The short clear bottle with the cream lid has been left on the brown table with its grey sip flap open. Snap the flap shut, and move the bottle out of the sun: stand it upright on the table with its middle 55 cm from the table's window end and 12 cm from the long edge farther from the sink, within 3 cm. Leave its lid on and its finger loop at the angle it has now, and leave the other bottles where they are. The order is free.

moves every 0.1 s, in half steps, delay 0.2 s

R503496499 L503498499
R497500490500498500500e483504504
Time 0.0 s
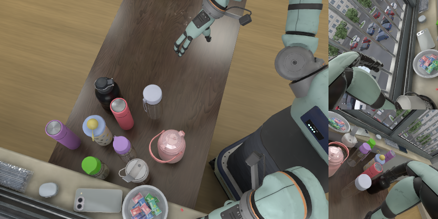C570 R520666360500600500411500454081t513490603i518589604m503589605e601631412 L526654245500600500589500546081t513510603i518411604m503410605e603629209

R491506475500496500500e460512510
R479514455500492500500e428524514
R467522436500486500500e399530510 L503496499
R458526421499484502500e382532499
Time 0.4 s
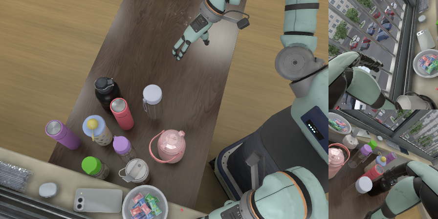C570 R519667356500600500413500451081t513490603i518589604m503589605e597632413 L526654245500600500589500547081t513510603i518411604m503410605e603629209

R457530414499484502500e369548489
R457530412499482502500
R455530413499482502500m500499500
R453530413499482502500t500506501i500494501m500494500
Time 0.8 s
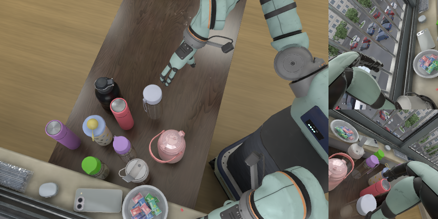C570 R507675336501600501420501439081t513490603i518589604m503589605e563646412 L526654244500600500589500546081t513510603i518411604m503410605e603629209

R454530411499482502500t500511501i500489501m500488500
R456530410499484502500t500512501i500487501m500488500
R457530412499484502500t500512500i500489500m500488500
R460532416501484503500t500511500i500489500m500488500
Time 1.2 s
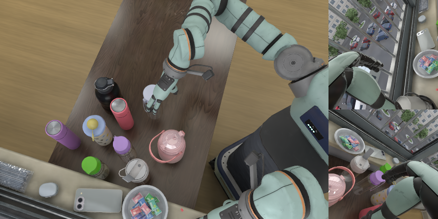C570 R496682317501600500429501430067t513500605i518578606m503579605e536668397 L525654245500600500589500546081t513510603i518411604m503411605e603629209

R460534417499486504500t500511500i500490500m500489500
R458534421499488504500t500510500i500495500m500497500 L504498501
R459532424499488502500t500501500i500499500m500498500
R461532424499490502500t500501500i500498500m500499500
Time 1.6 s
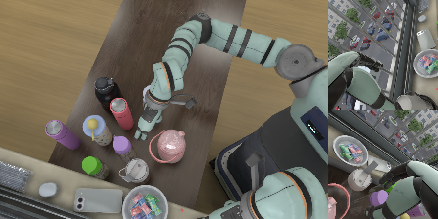C570 R487689301501600500436501423044t513511605i518567606m503567605e528675383 L526654244500600500589500546081t513510603i518411604m503411605e603629209

R464534428499492504500t501512498i500489498m500493499
R469530438499492504500t500502500i500498500m500498500
R475522454501494503500t500499500
R487512473
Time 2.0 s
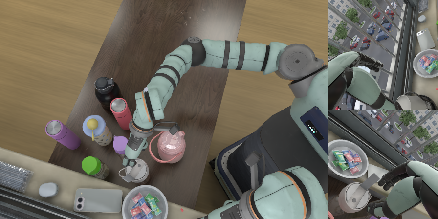C570 R478697284501600500442501418031t513518604i518560605m504564605e522681365 L526654245500600500589500546081t513510603i518411604m503411605e603629209

R497502490i500502500
hold
hold
hold
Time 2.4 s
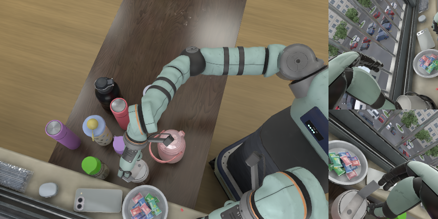C570 R475700279500600501444501417037t513515604i518564605m503565605e521683358 L526654245500600500589500546081t513510603i518411604m503410605e603629209

hold
hold
R503494499
R504492500
hold
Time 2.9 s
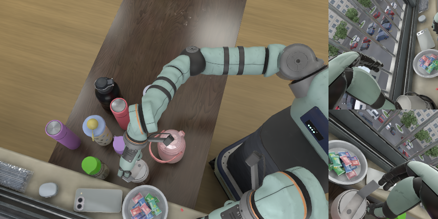C570 R475700279500600501444501417038t513514604i518565605m503565605e521683358 L526654245500600500589500546081t513510603i518411604m503410605e603629209

hold
R501498498
R494502489
R488506476497500501500
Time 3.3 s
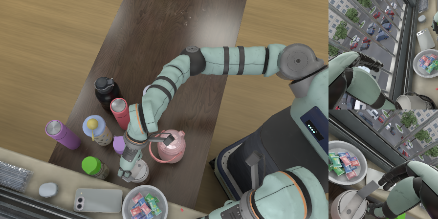C570 R475700279500600501444501417038t513514604i518565605m503565605e521683358 L526654245500600500589500546081t513510603i518411604m503410605e603629209

R483516467
R479526466
R488536476
R498540493
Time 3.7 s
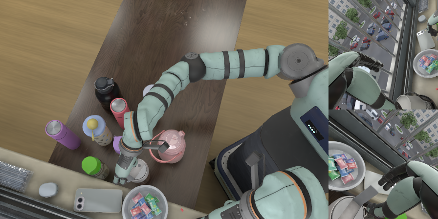C570 R470704273500600500444500417038t513514604i518565605m503565605e521684350 L526654245500600500589500546081t513510603i518411604m503410605e603629209

R510528513
R521512528500498500500
R525500534503500499500
R527496536503500497500
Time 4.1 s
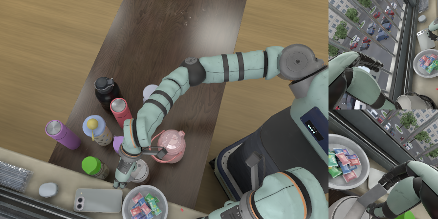C570 R472711275500600500444500417038t513514604i518565605m503565605e522688354 L526654245500600500589500546081t513510603i518411604m503410605e603629209

R525500536504500495500
R524508533506500496500
R522516530
R520524525504500495500
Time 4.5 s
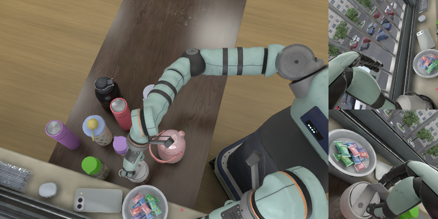C570 R476712282502600502444503417038t513514604i518565605m503565605e522689360 L526654245500600500589500546081t513510603i518411604m503410605e603629209

R516528519506500496500
R510526513505500498500
R506520507
R506514502
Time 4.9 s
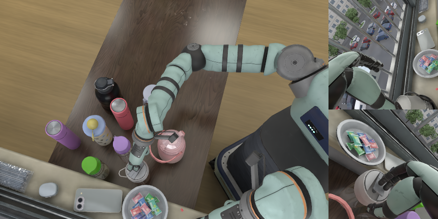C570 R480718287504600506444507417038t513514604i518565605m503565605e524691366 L526654245500600500589500546081t513510603i518411604m503410605e603629209

R504506500501500498500
Rt500497500i500503500m500503500
R500492496500500500500t500492500i500510500m500510500
R495480490499500502500t500487500i500517500m500517500
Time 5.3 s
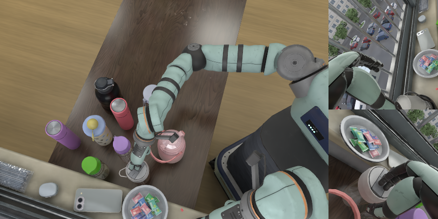C570 R480720288505600506444508417038t513514604i518564605m503564605e524692367 L526654245500600500589500546081t513510603i518411604m503410605e603629209

R488480480496500505500t500483500i500519499m500518499
R483488472491500505500t500482499i500515499m500516500
R482494469491500505500i500509499
R486496475493500506500
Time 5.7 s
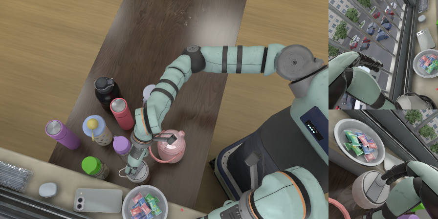C570 R477718284503600504444504417072t513499605i518584605m503583605e524691365 L526654245500600500589500546081t513510603i518411604m503410605e603629209

R493496486
hold
hold
hold
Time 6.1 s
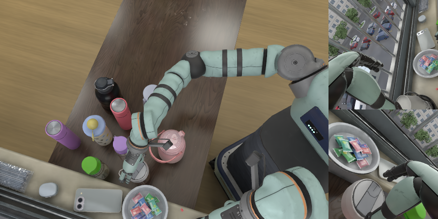C570 R474718280500600500444500417081t513490603i518588605m503590605e523693360 L526654245500600500589500546081t513510603i518411604m503410605e603629209

R504508500
R503522499
R503530499
R503534499
R503528499
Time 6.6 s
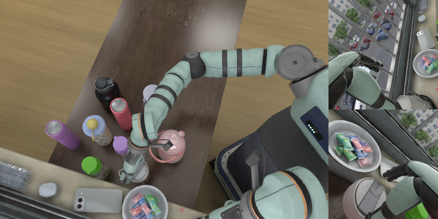C570 R474721280500600500444500417081t513490603i518588605m503590605e524695361 L526654245500600500589500546081t513510603i518411604m503410605e603629209

R504522500
R504510500
hold
hold
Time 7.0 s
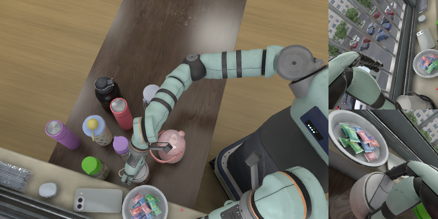C570 R474728280500600500444500417081t513490603i518588605m503590605e525698361 L526654245500600500589500546081t513510603i518411604m503410605e603629209

Rt500509501i500495501m500495500
hold
Rt500508501
Rt500501501i500503499m500495500
Rt500501501
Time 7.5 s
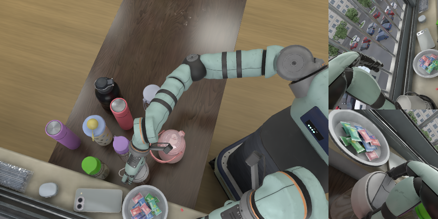C570 R474728280500600500444500417079t513493604i518584606m503586605e525698361 L526654245500600500589500546081t513510603i518411604m503410605e603629209

Rm500495500
Rm500495500
Rm500495500
Rt500508502i500497501m500499500
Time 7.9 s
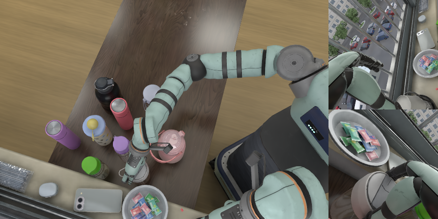C570 R474728280500600500444500417078t513492604i518586605m503581605e525698361 L526654245500600500589500546081t513510603i518411604m503410605e603629209

Rt500521503i500490503m500495500
Rt501532502i499482503m500491500
R503492499t501534500i499481502m500488499
R503484499t501532500i499482502
R502472501m501487499
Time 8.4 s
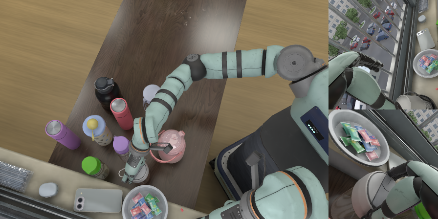C570 R475727280500600500444500417072t513497605i518582606m503580605e525698361 L526654245500600500589500546081t513510603i518411604m503410605e603629209

R502458501
R504454500
R504456500
R503468499
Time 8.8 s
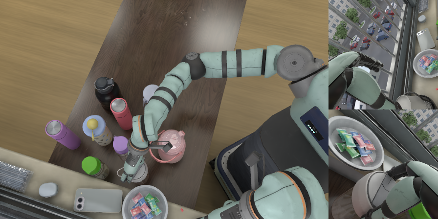C570 R474720280500600500444500417071t513497605i518582606m503581605e524694361 L526654245500600500589500546081t513510603i518411604m503410605e603629209

R503484499
hold
hold
hold
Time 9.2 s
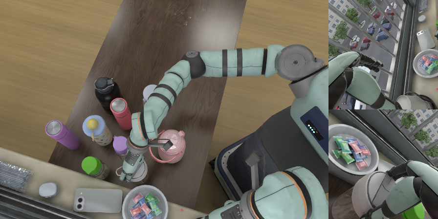C570 R474717280500600500444500417071t513497605i518582606m503581605e523692360 L526654245500600500589500546081t513510603i518411604m503410605e603629209

Re502512490
Re504524484
Re505528481
R503484499
R502466501
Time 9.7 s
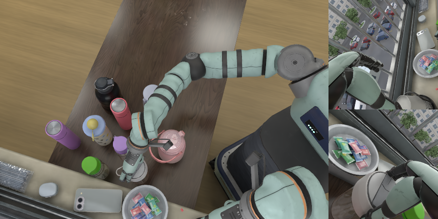C570 R474716280500600500444500417071t513497605i518582606m503581605e524696358 L526654245500600500589500546081t513510603i518411604m503410605e603629209

R504442501
R504418500
R503400499
R504394500t499530500
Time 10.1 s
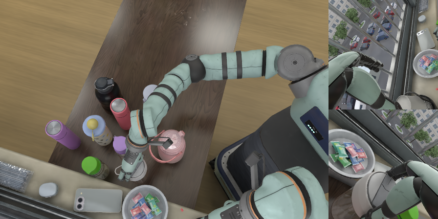C570 R474710280500600500444500417071t513497605i518582606m503581605e523693357 L526654245500600500589500546081t513510603i518411604m503410605e603629209

R507392505
R512394513e496444483
R523408535
R537430560
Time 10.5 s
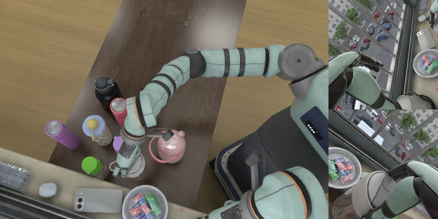C570 R475688280500600500444500417071t512497605i518582606m503581605e521679354 L526654245500600500589500546081t513510603i518411604m503410605e603629209

R549452577
R554472588
R555484590
R557490591501498498500
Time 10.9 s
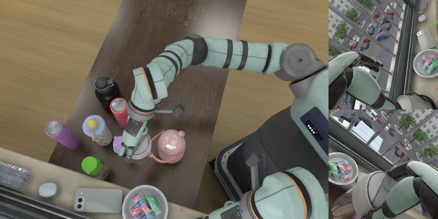C570 R482672292499600500444499417071t512498605i518582606m503581605e522672364 L526654244500600500589500546081t513510603i518411604m503410605e603629209

R557494591
R557498591e546496589
R557500591
R557500591t502530500
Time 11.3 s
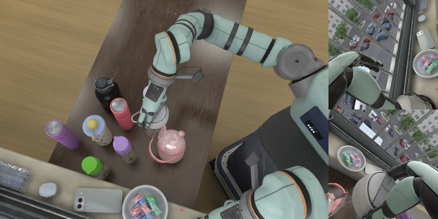C570 R495670315499600499444498417071t512498605i518582606m503581605e532670391 L526654245500600500589500546081t513510603i518411604m503411605e603629209

R557504591e578492587
R555512589e564524566
R555522584e548556547
R553534583e545578539
